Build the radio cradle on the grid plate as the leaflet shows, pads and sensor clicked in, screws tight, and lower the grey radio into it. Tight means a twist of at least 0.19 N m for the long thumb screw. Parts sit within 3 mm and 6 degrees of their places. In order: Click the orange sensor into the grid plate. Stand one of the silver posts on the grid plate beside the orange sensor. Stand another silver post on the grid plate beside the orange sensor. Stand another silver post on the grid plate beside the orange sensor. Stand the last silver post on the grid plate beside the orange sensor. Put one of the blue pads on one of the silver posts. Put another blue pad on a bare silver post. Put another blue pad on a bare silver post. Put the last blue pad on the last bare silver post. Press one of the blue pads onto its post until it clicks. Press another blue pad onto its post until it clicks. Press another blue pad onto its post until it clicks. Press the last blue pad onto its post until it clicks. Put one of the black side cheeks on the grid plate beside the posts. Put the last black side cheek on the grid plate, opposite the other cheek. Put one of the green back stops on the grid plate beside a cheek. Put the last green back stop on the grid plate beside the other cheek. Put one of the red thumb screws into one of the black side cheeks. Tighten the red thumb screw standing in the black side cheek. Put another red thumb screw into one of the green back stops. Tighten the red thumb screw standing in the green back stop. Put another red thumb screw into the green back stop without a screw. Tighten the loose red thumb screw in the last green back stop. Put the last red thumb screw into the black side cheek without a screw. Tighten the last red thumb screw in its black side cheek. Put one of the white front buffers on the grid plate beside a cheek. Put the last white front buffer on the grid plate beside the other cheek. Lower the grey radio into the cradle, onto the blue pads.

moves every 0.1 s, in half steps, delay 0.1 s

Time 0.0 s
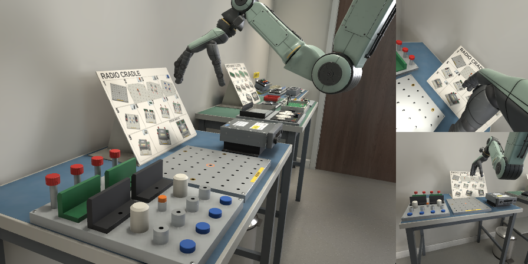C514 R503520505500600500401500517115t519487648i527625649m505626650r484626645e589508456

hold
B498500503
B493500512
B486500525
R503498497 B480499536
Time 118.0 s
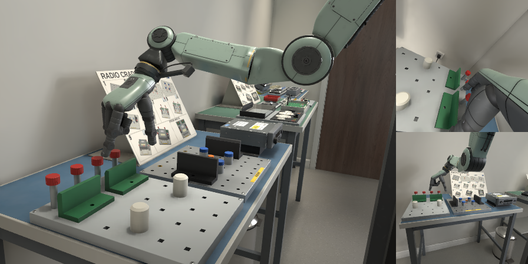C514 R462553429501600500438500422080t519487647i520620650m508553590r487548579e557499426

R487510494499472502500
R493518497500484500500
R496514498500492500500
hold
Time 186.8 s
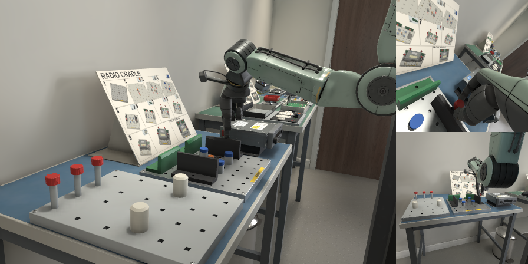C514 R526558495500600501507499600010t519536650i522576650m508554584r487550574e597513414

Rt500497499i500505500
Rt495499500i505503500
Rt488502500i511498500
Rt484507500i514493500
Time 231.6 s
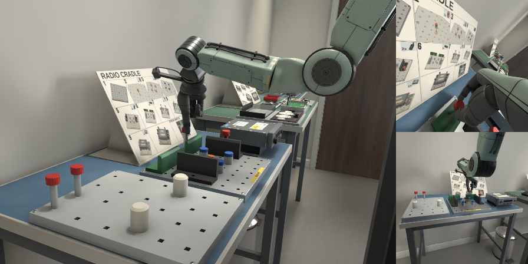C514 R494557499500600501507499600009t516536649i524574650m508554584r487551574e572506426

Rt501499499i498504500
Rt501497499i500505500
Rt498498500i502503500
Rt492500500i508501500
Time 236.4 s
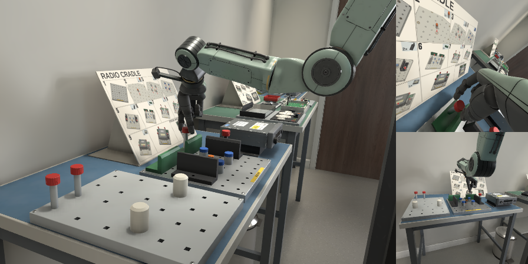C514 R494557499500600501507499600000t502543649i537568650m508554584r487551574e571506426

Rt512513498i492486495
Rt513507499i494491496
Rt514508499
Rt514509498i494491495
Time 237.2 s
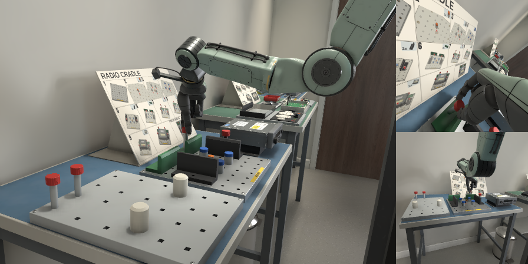C514 R494557499500600501507499600006t511538649i528572650m508554584r487551574e572506426

Rt512516495i496486495
Rt511517495i498486495
Rt503499499i498503500
Rt501496499i499506500
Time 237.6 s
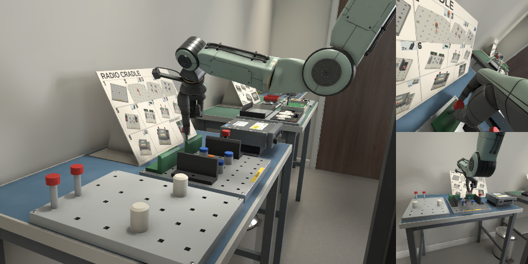C514 R494557499500600501507499600010t517535649i522574650m508554584r487551574e572506426

Rt499497500i501505500
Rt494499500i507502500
Rt488504500i513497500
Rt485508500i514492500
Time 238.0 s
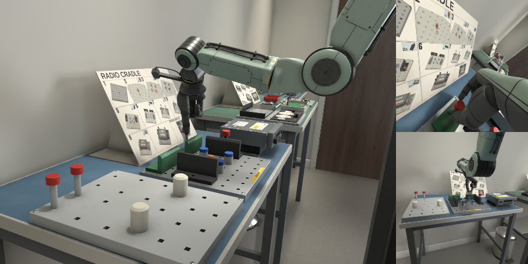C514 R494557499500600501507499600015t513532649i526579650m508554584r487551574e571506426

Rt489510500i509491500
Rt499510500i501490499
Rt509513499i495487497
Rt513514498i492486495
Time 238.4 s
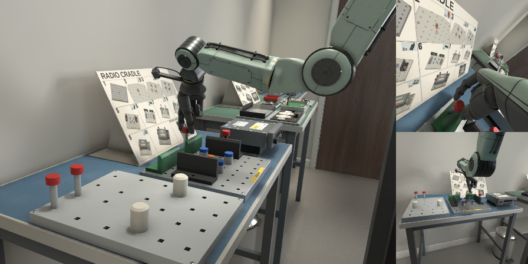C514 R494557499500600501507499600000t502543649i537568649m508554584r487551574e571506426

Rt514508499i494490496
hold
Rt514508499i495490496
Rt514510497i494490495
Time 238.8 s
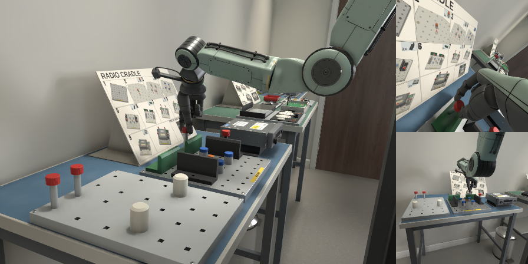C514 R494557499500600501507499600000t506542649i534568650m508554584r487551574e571506426

Ri493489495
Rt514512495i493488494
Rt514514495
Rt513516495i496487495
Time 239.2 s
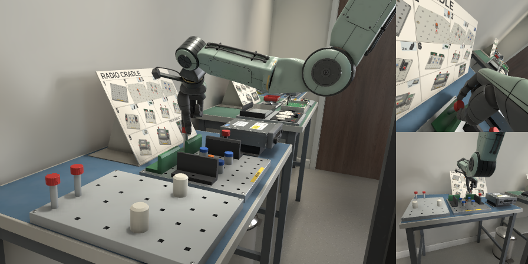C514 R494557499500600501507499600007t512537649i526573650m508554584r487551574e572506426

Rt511517495
Rt504500500i497502500
Rt502497499i499505500
Rt501496500i500505500
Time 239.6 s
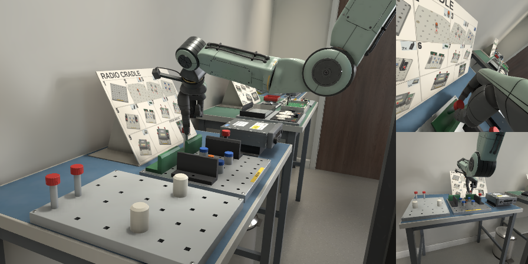C514 R494557499500600501507499600012t518534649i521577650m508554584r487551574e572506426

Rt496498500i504503500
R500502500t489502500i510499500
Rt485507500i514494500
Rt487509500i513491500
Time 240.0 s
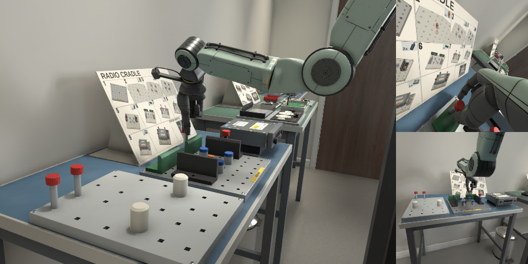C514 R494557499500600501507499600012t507535649i532577650m508554584r487551574e571506426

Rt495510499i505491499
Rt505512499i497489498
Rt512514498i492486495
Rt515509500i494489497
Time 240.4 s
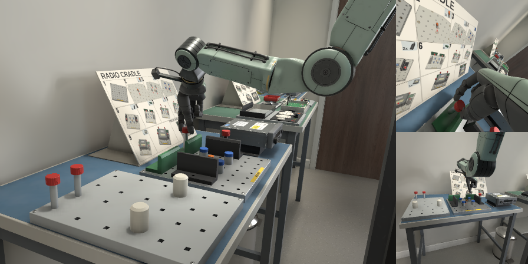C514 R494557499500600501507499600000t503543648i536567649m508554584r487551574e571506426

Ri494490496
Rt514509499i494490496
R500500500t514510497i494490495
Rt515511497i494489495
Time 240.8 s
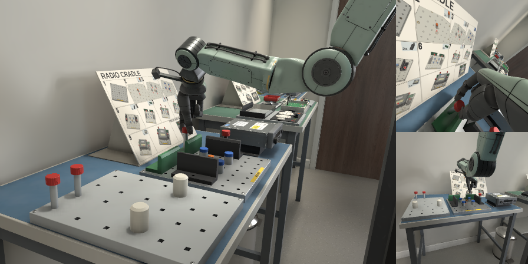C514 R494557499500600501507499600002t506541649i533569650m508554584r487551574e571506426

Rt515513496i494489495
Rt514514496i494488495
Rt513515495i495487495
Ri497486495
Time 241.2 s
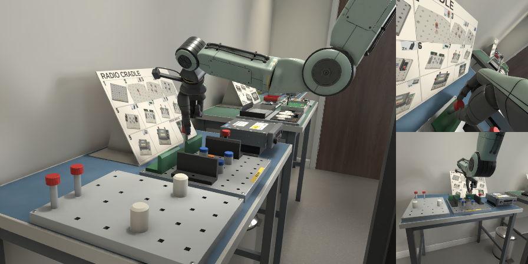C514 R494557499500600501507499600008t515536649i524574650m508554584r487551574e572506426

Rt503500499i497501500
Rt501498499i499503500
Rt501497499i500505499
Rt498498499i502504499
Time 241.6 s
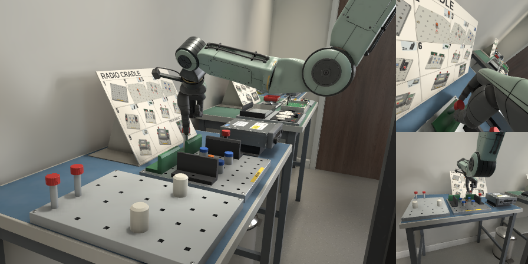C514 R494557499500600501507499600013t518534649i521577650m508554584r487551574e572506426

Rt492500500i508501500
Rt486505500i513496500
Rt485509500i513492500
Rt491509500i508491500
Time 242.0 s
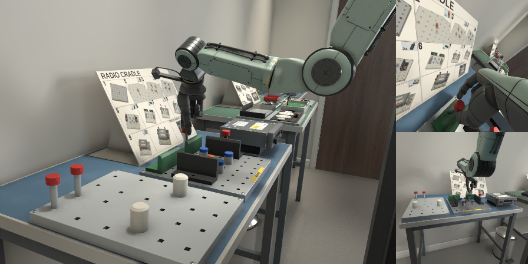C514 R494557499500600501507499600011t507535648i533576650m508554584r487551574e571506426

Rt501511500i500490499
Rt510513499i494487497
Rt513514498i492486495
Rt514508499i494490496
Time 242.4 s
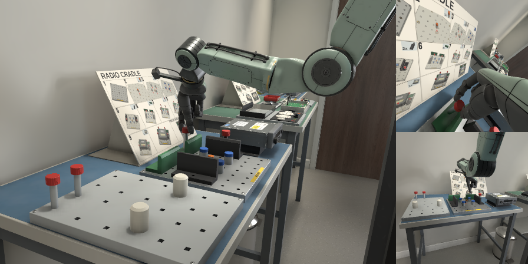C514 R494557498500600501507499600000t503544649i535567649m508554584r487551574e571506426

Rt514508499
Rt515509499i495490496
Rt515510497i494490495
Rt515512497i493489495
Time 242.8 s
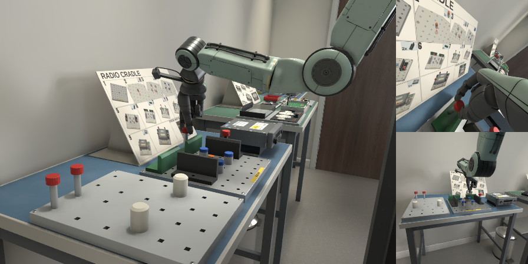C514 R494557499500600501507499600002t506541649i533569650m508554584r487551574e572506426

Rt515513496i493488495
Rt514514495i494487495
Rt513516495
Ri499486495
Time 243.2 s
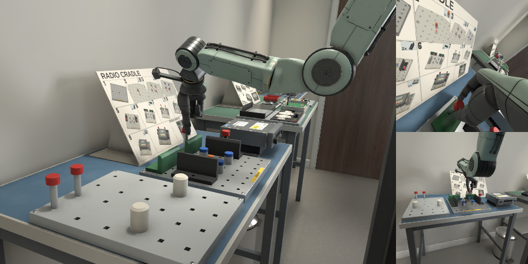C514 R494557499500600501507499600009t514536649i523574650m508554584r487551574e572506426

Rt503500500i499502500
Rt501497499i499505500
Rt500496499i501505499
Rt495498499i505502499
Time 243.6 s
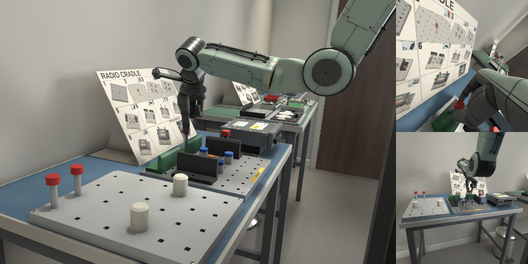C514 R494557499500600501507499600013t518533649i521578650m508554584r487551574e572506426

Rt488503500i511498500
Rt485507500i514493500
Rt488509500i512492500
Rt497510500i503491500
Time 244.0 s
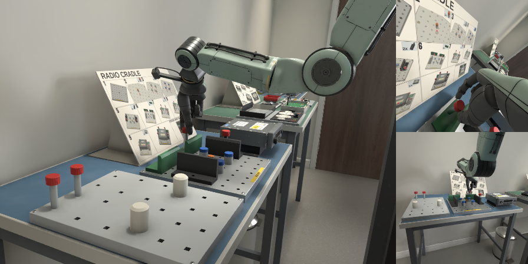C514 R494557499500600501507499600009t504537648i535574649m508554584r487551574e571506426

Rt507513500i496488498
Rt513515498i492485495
R500500500t515509499i494490496
Ri494490496
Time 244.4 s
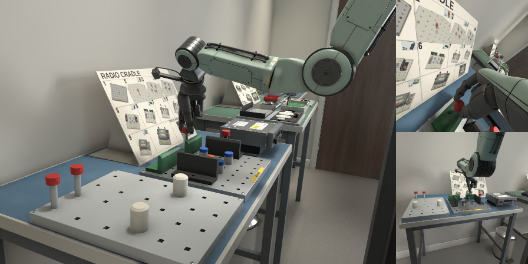C514 R494557498500600501507499600000t504544649i535567649m508554584r487551574e571506426

Ri494490496
Rt514510497i494490495
Rt514511497i493490495
Rt515513496i493489495
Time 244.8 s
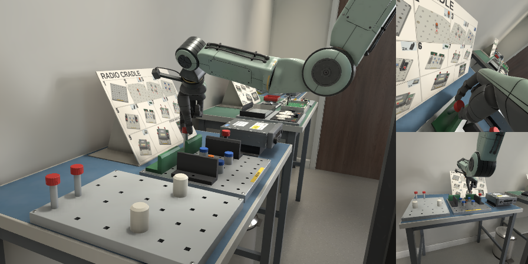C514 R494557499500600501507499600003t507540649i532570650m508554584r487551574e572506426

Rt515514496i494488495
Rt514516495i496487495
Ri498486495
Rt504500499i498501500
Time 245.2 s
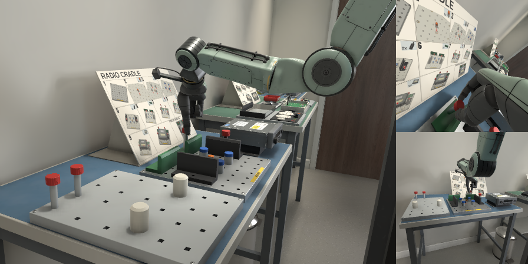C514 R494557499500600501507499600009t515536649i523574650m508554584r487551574e572506426

Rt502497499i499504500
Rt502496499i500505500
Rt498498500i503503500
Rt491501500i509500500
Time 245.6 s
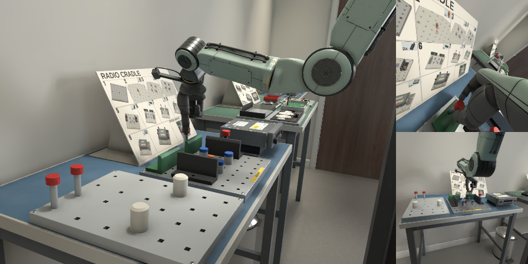C514 R494557499500600501507499600015t518532648i522579650m508554584r487551574e572506426

Rt485506500i513495500
Rt486509500i513492500
Rt493510500i507491499
Rt503511500i499489498
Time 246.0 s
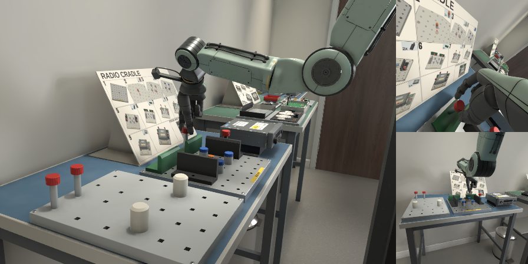C514 R494557499500600501507499600006t502538649i537573650m508554584r487551574e571506426

Rt511514499i493486496
Rt513514498i492486496
Rt513508499i494491497
Rt514508499
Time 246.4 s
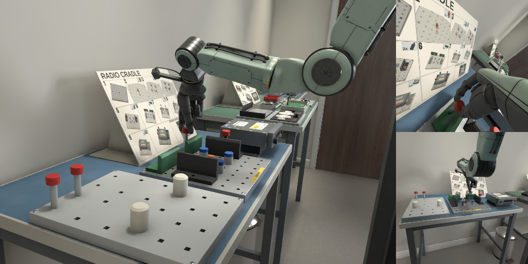C514 R494557499500600501507499600000t504545649i534567650m508554584r487551574e571506426

Rt515509498i495491495
Rt515510497i494490495
Rt515512496i493489494
R500500500498502499500t515513496i493488495
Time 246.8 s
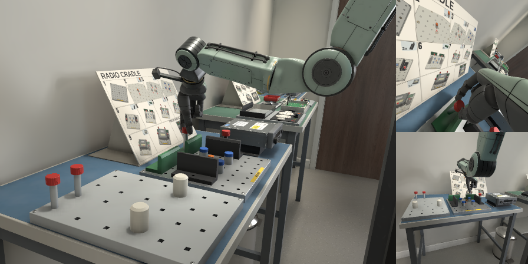C514 R494557499500600501507499600003t507540648i531571650m508554584r487551574e572506426

Rt516514496i495488495
Rt516515495i496487495
R501498498500500500500
R501498498t508498500i497504500
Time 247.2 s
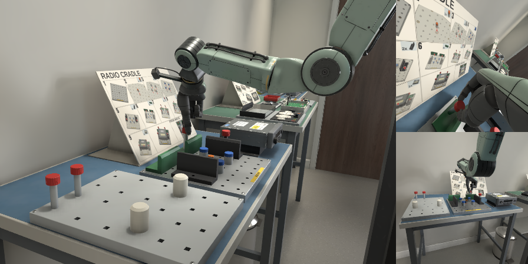C514 R494558499500600501507499600008t510537648i523573649m508554584r487551574e571506426

Rt507495500i499507500
Rt504496500i501506500
Rt496499500i507502500
R500502500t488504500i512496500
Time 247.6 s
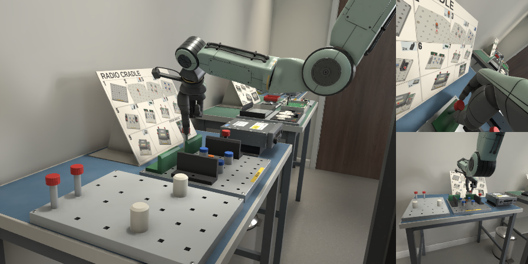C514 R494557499500600501507499600016t517532648i522579649m508554584r487551574e571506426

Rt485508500i514492500
Rt490509500i510491500
Rt499510500i502491499
Rt508513499i494488497
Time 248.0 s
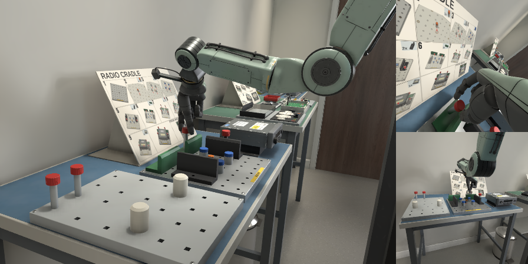C514 R494558499500600501507499600003t501540648i538571650m508554584r487551574e571506426

Rt513514498i492485495
Rt514509500i494490497
hold
Rt514509499i494490496
R500500500t515509497i494490495
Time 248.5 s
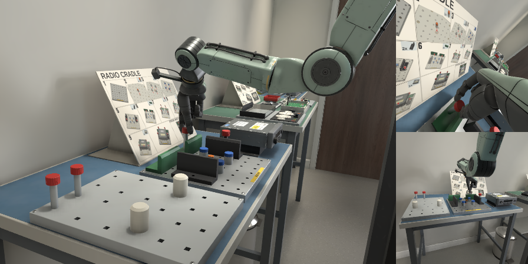C514 R494557499500600501507499600000t505543649i534568650m508554584r487551574e571506426

Rt516510497i493490495
Rt518511497i494489495
Rt518512496i494489495
Rt519513496i495489495
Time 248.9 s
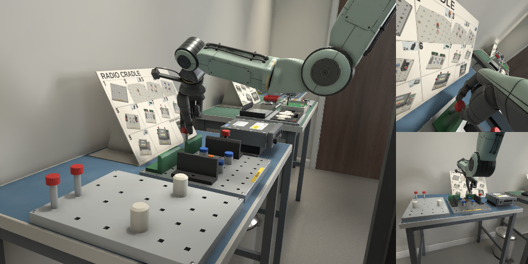C514 R493558499500600501507499600003t504540647i528570649m508554584r487551574e571506426

Rt519514496
Rt514513497i498488496
Rt510504499i499496498
Rt508495501i499505500
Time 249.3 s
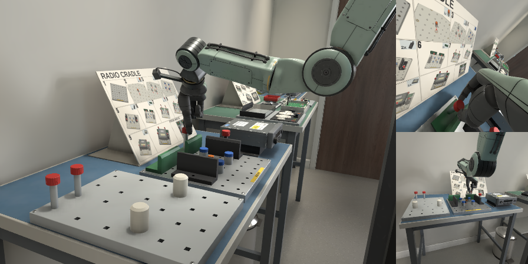C514 R495558499500600501507499600006t510539647i522573649m508554584r487551574e572506426

Rt507493501i500506500
hold
hold
hold
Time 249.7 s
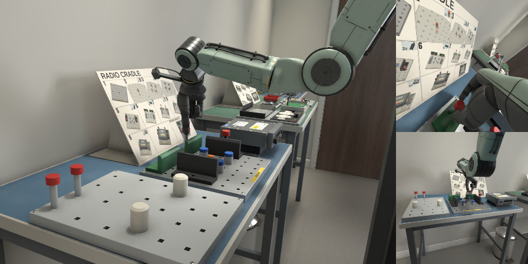C514 R494557498500600501507499600015t517532648i521579649m508554584r487551574e571506426

hold
Rm500500501
Rt502500501i499501501m500500503r500498504
Rr500498505
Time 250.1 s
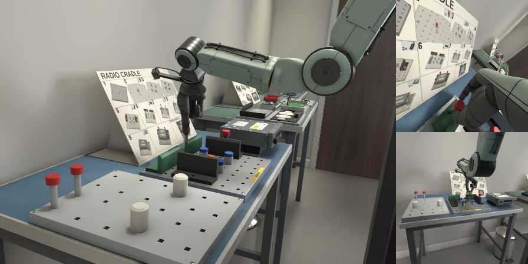C514 R494557499500600501507499600017t518531649i521580650m508554585r487550575e571506426

Rt501502500m499499505
Rt501505500i500497500r500500502
R500500500500502500500t500506500i500494500r500500501
Rt500502500i500494500
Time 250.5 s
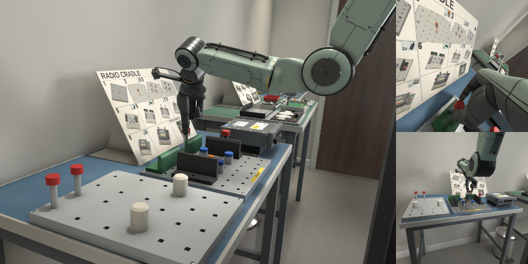C514 R494557499500600501507499600013t519534649i521579650m508553589r487549579e571506426

R500500500500498500500t500500499i500494500
R500500500500498500500t501506499i501496499
Rt501512497i501491497m500500497r500500497
Rt501518495i502486495m501500496r500500496
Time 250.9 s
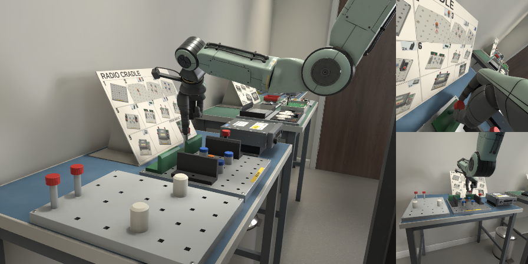C514 R494557499500600501507499600011t519534649i521576651m507553590r487549580e571506426

R500500500t501518495i502485495
Rt501514496i502486496m500500502r500500502
Rt500500499i500499499m499500504r500500504
Rt500495500i501505500m499501505r500500505
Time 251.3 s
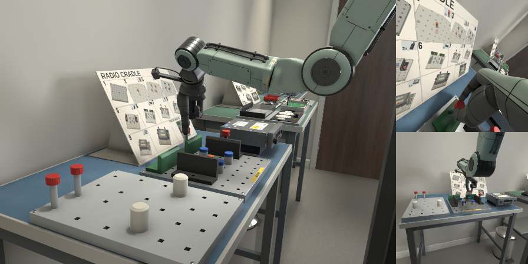C514 R494558498500600501507499600009t519536649i521575650m508553588r487548578e571506426

Rt495496500i504504500m500501504
Rt489500500i510501500m500501503r500500503
Rt484505500i514495500m500501503
Rt486509500i513492500r500501502
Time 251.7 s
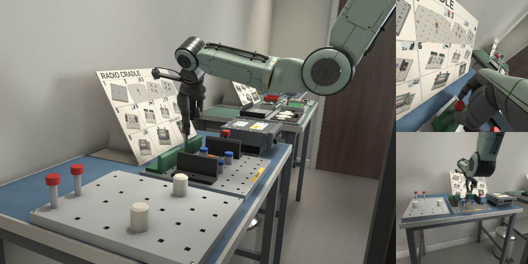C514 R494557499500600501507499600015t511532649i529578650m508554593r487548582e571506426

Rt495510500i506491500m500501502r500501502
Rt505512500i497488498
Rt512514499i492485496m500500501r500500502
Rt514509500m500500501
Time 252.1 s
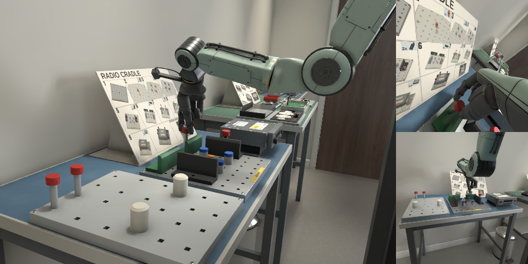C514 R494558499500600501507499600000t504544649i536567650m508555595r487549585e571506426

Rt513508499i495491496
Ri495491496m500500501
Rt514508498i494491496
Rt515508497i493490495
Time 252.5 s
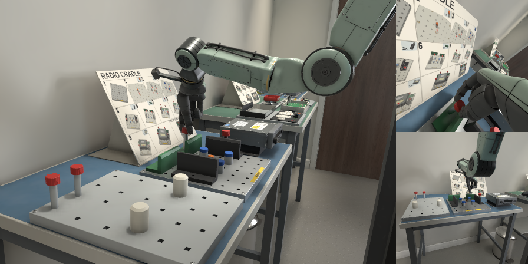C514 R494558499500600501507499600000t505544648i533568650m508555596r487549586e571506426

Rt517509497i493490495
Rt518510497i494489495r500500501
Rt518511497i495488495
Rt518512497i496488496
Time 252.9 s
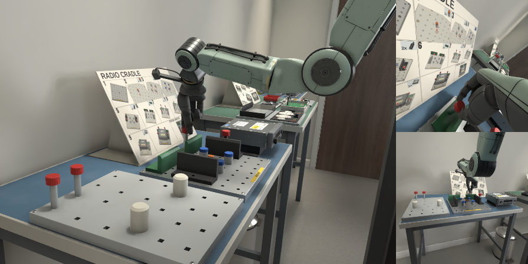C514 R494558499500600501507499600003t507541647i526571650m508555597r487549586e571506426

Rt513512497
Rt511506499i500493498
Rt509495501i500503500m500501501
Rt509490501i500508500
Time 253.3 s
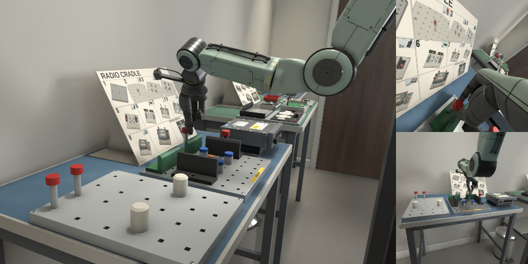C514 R495558499501600501507499600005t510540647i521573650m508555597r487549587e572506426

hold
hold
hold
hold
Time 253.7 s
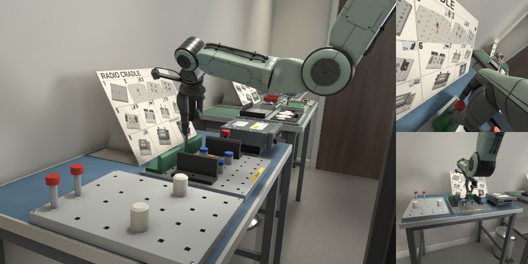C514 R494558498500600501507499600018t519531648i521580650m508556597r487549587e571506426

hold
Rt500501500i499501500m500499497r500499497
Rm500496494r500499493
Rt501500500i499502500
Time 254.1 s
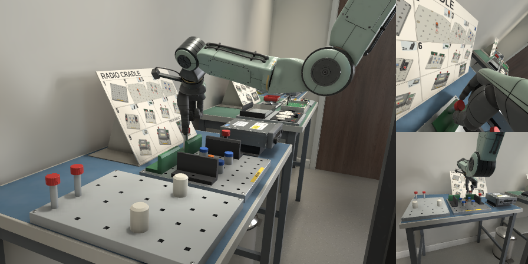C514 R494558499500600501507499600018t519531648i521581650m508555596r487549585e571506426

R500486500t500498500i499502500m500498496
R500466500
R491460485500494500500m500500498
R479470464500486500500i500501500
